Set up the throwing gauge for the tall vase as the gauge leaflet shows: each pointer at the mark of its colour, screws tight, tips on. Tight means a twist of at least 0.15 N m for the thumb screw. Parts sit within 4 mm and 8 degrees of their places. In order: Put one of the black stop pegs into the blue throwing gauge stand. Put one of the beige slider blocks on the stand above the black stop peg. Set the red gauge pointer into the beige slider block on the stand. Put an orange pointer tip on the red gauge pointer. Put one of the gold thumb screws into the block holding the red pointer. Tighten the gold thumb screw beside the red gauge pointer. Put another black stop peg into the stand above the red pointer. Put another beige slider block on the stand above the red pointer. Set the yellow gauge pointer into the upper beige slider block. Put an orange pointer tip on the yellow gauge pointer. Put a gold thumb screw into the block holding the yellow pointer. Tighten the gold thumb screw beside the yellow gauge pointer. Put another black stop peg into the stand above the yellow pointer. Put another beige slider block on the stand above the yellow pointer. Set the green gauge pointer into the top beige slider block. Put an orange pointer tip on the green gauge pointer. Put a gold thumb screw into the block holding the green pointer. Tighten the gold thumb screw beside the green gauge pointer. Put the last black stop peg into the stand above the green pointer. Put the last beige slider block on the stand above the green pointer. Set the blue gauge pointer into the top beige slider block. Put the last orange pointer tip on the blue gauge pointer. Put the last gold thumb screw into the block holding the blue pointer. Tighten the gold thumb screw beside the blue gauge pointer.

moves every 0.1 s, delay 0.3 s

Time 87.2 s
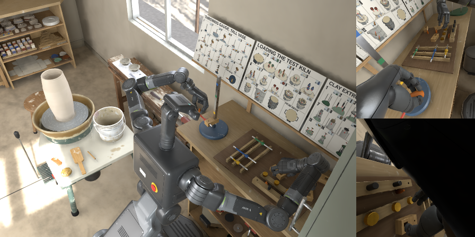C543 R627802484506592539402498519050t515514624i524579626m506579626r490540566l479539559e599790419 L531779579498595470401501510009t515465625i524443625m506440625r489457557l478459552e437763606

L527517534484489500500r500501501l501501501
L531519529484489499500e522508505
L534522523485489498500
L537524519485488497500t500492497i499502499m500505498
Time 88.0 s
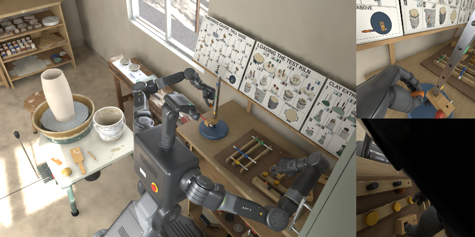C543 R627802484506592539402498519050t515514624i524579625m506579626r490540566l479539559e599790419 L550791604511574433402498481009t515465625i524443625m507439625r490458558l478460553e448771608

L513509500496495497500
L504503500t500493498
Lt500494499i500501500m499504499r500501501
Ll501501501
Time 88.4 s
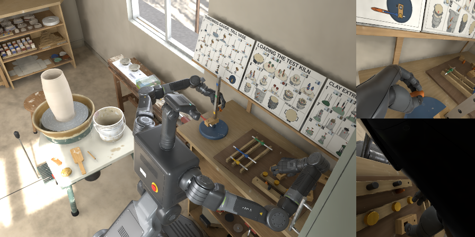C543 R627802484506592539402498519050t515514624i524579625m506579626r490540566l479539559e599790419 L565801607526559424405500467009t515465625i523442625m507439625r490457558l478459553e456779608

hold
Lr500500501
hold
L500498498
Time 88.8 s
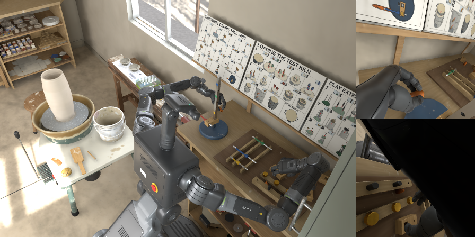C543 R627802484506592539402498519050t515514624i524579625m506579626r490540566l479539559e599790419 L566801607527559424406500467009t515465625i523442625m506439626r490458559l478459553e457779608

hold
hold
hold
B500501500
B498509500
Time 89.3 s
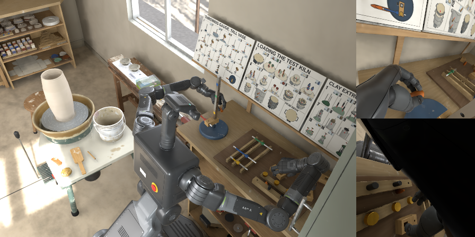C543 R627802484506592539402498519050t515514624i524579626m506579626r490540566l479539559e599790419 L566801607527559424406500467009t515465625i524442625m506439626r490458559l479460554e457779608

B493522500
L496499502499500499500 B489536501
B487546501
B485550501
B486545500
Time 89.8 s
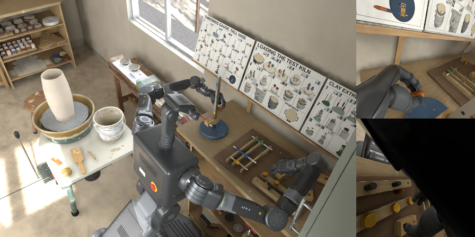C543 R625803486505592540402497520050t515514624i524579626m506579626r490540566l479539559e596790421 L564801608527560424406500467009t515465625i524442625m506439626r490458559l479460554e453779611

B490534500
B495520500
hold
hold
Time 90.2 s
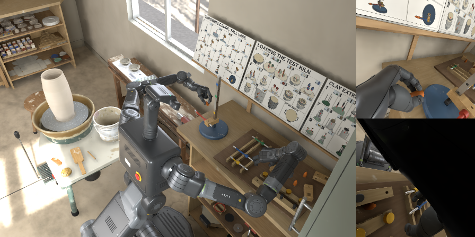C543 R606801501506592539402498519050t515514624i524579625m506579626r490540566l479539559e579790435 L544801624528558424406501466009t515465625i524442625m506439626r490458559l479460554e436780624

hold
R497498501500500500500
hold
hold
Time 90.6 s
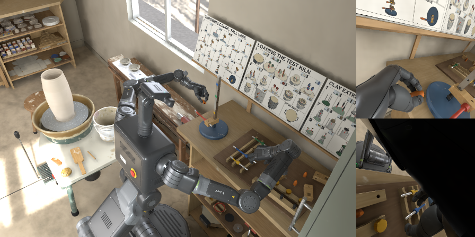C543 R603802503506592539402498519050t515514624i524579625m506579626r490540566l479539559e575790438 L542801626527559424406500466009t515465625i524442625m506439626r490458559l479460554e433779627

Lt499494498i500502499
hold
hold
hold
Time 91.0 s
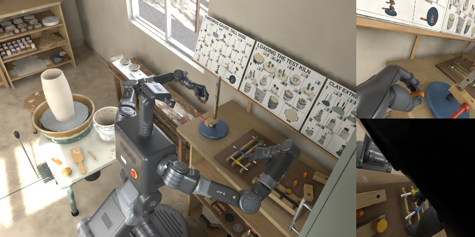C543 R603802504506592539402498519050t515514624i524579625m506579626r490540566l479539559e575790438 L541801626528558424406501466009t515465625i524442625m506439626r490458559l479460554e432779627

hold
R505503494499498500500t500505500i500495500m501494500e502494499
R512508489498496499500e503487497
R518510486498494499500t500505500i500495500m500494500e505480497
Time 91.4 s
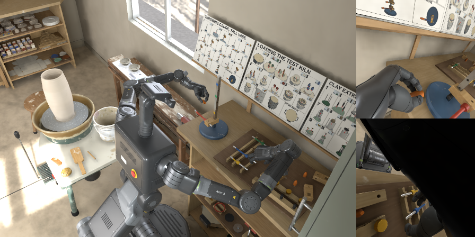C543 R603802504505592539402498519050t515514624i524579625m506579626r490540566l479539559e575790438 L541801626528559424406500466009t515465625i524442625m506439626r490458559l479460554e432780627

R520510484498493499500t500501500i500499500m500499500e505477498
R517510486499494499500t500506499i500496499m500496499e504481499
R511510490499495499500t500501500i500498500m500499500e502488501
R505507494t500504499i500497499m500497499
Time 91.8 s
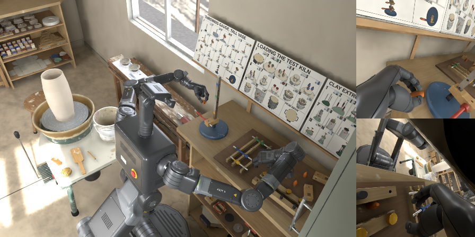C543 R608806499503593537401499513040t515519624i524574626m506573626r490540566l479539559e576786437 L541801626528559424406500466009t515465625i524442625m506439626r490458559l479460554e432779627

Rt500499500i500501500m500501500
hold
R499499500t500499501
hold
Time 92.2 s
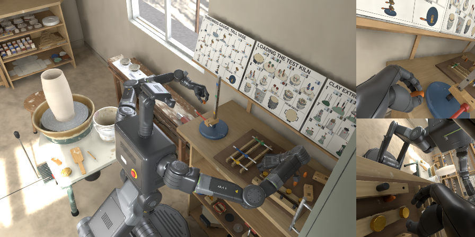C543 R613809496502593536400499507033t515522624i524571625m506571625r490540566l479539559e577780437 L541801626528559424406500466009t515465625i524442625m506439626r490458559l479460554e432779627

R499504501
R499511502e500499499
R499517502499500499500e501499499
R500517501498500499500e500501500
R499512500t500506500i500496500m500495500
R499506500
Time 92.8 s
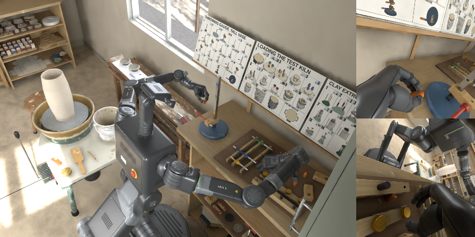C543 R613812496502593536400500507036t515521625i524572625m507572625r490540566l479539559e577780437 L541801626528559424406500466009t515465625i524442625m506439626r490458559l479460554e432779627

Rt500506500i500496500m500495500
R499499499501500500500t500505500i500496500m500495500
Rt500505500i500501500m500495500
R499499499501500500500t500505500m500495500
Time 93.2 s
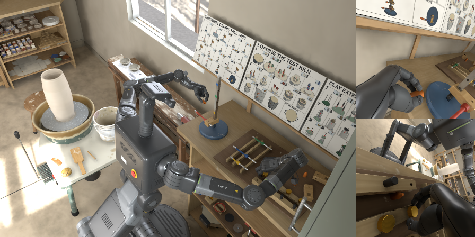C543 R613817497503594534400500507030t515524625i524570625m507569625r490540566l479539559e577781437 L541801626528559424406500466009t515465625i524442625m506439626r490458559l479460554e432780627

Rt500501499i500499500m500499500
R499499500501500500500t500507498i500496500m500497499
R499497500t501514496i499493499m499494497r500500497l501500497
R499494499t501518494i499492498m499492496
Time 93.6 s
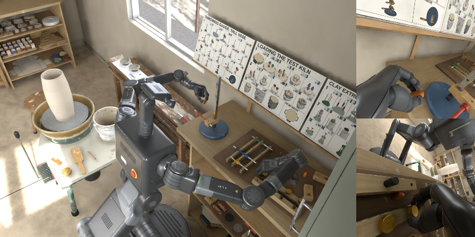C543 R613817496503594535400500507021t515530625i524569625m507564626r490540566l479539559e577781436 L541801626528559424406500466009t515465625i524442625m506439626r490458559l479460554e432780627

R499489500t501516495r500500497
R499485500t501516495i499492498m500492497r500500497l500500498e502489500
R499481500t501515495l500500498e502486500
R499477499r499500497l500501498
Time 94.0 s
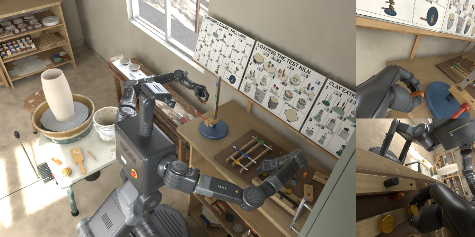C543 R613817496503593536400500507017t515533624i524567625m506563625r491540563l479539557e577781436 L541801626528559424406500466009t515465625i524442625m506439626r490458559l479460554e432780627

R499481499r499500497l501501498
R499490500
R499496500i499491498r500501498l500501498
hold
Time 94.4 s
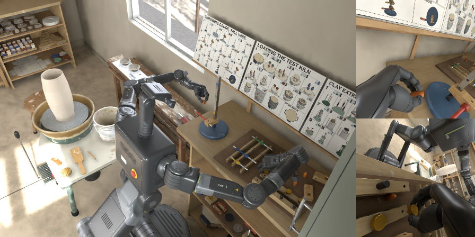C543 R613810496503593536400500507017t515533624i524567625m506562625r490540560l479540555e578777436 L541801626528559424406501466009t515465625i524442625m506439626r490458559l479460554e432779627

R499499499
Rr500501499l500501499
hold
hold
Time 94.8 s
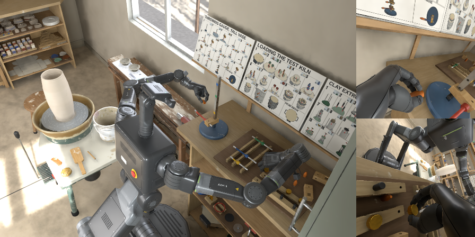C543 R613807497503593536400500507016t515533624i524566625m506562625r490541557l478541552e578776436 L541801626528559424406500466009t515465625i524442625m506439626r490458559l479460554e432780627

Rr500501499
R499499499
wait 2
R491496510500501500500
R483492521500503501500
R474490530499504502500
R468488535499505502500e501501506 Lt501494498
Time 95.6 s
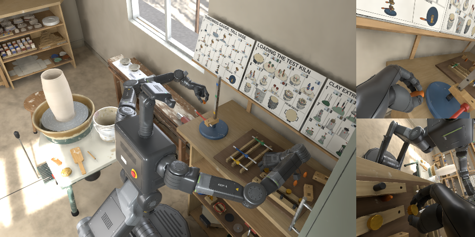C543 R613807496503593536400500507016t515533624i524566625m506562625r490542556l478542551e578776436 L541801626528559424406500466009t515465625i524442625m506439626r490458559l479460554e432780627

R463488538500505502500e501501506
R461489537500505502500e501501507
R460490536500506502500e502502509
R460490536500506502500e502502511
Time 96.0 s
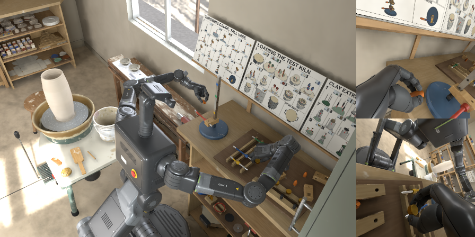C543 R602804510503594534401498513016t515533624i524566625m506562625r490542556l478542551e578777438 L541801626528559424406500466009t515465625i524442625m506439626r490458559l479460554e432779627

R460490536501506502500e502502514
R460491536501506502500e502502517
R460491536500506502500e502501520
R461491536500505502500e502500524
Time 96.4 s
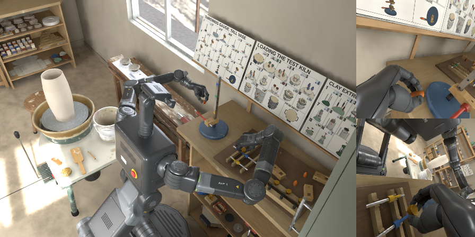C543 R586800525503594533402496521016t515533624i524566625m506562625r490542556l478542551e579777441 L541801626528559424406500466009t516465625i524442625m506439626r490458559l479460554e432780627

R462490537501505502500e502499527
R463490539501505502500e501498530
R465489540501506502500e500496534
R466488541500506502500e498494537
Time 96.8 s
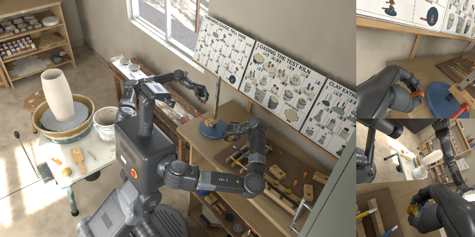C543 R570797541503594533405493529016t515533624i524566625m506562625r490542556l478542551e580777449 L541801626528559424406500466009t516465625i524442625m506439626r490458559l479460554e432779627

R469488542500505502500e496493540
R473488544501505502500e494491542
R478489545501505502500
R483492543501505502500
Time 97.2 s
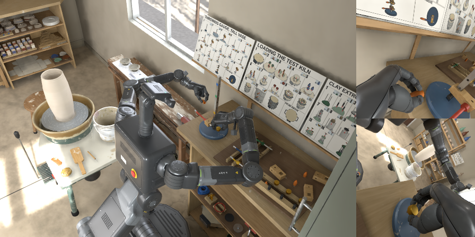C543 R558793556503595532407491536016t515533624i524566625m506562625r490542556l478542551e580776463 L541801626528559424406500466009t516465625i524442625m506439626r490458559l479460554e432779627

R489499534500504502500
R494507522500504502500t500514495i498490497r499501500
R498513510
R500515502 Lt499494498
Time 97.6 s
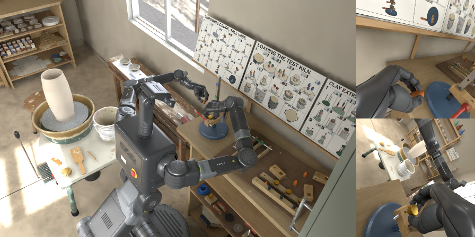C543 R548789575503595532410488542016t515533624i524566625m506562625r490542556l478542551e577772480 L541801626528558424406500466009t516465625i524442625m506439626r490458559l479460554e432779627

R500509498
R500503498
hold
hold
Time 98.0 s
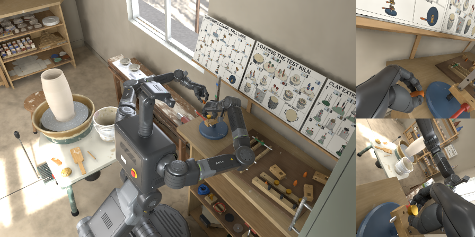C543 R547795581502595532412487545016t515532624i524566625m506562625r489543556l478542551e575775485 L541801626528559424406500466009t516465624i524442625m506439626r490458559l479460554e432779627

hold
hold
hold
R500498498
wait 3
R499501498501501499500
R498502498501501498500
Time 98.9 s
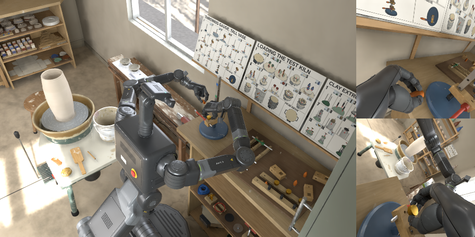C543 R547795581502595532412487545016t515532624i524566625m506562625r489543556l478542551e575775485 L541801626528558424406500466009t515465624i524442625m506439626r490458559l479460554e432779627

R498503498
R499502499
R500502499
R500501499
R500501498
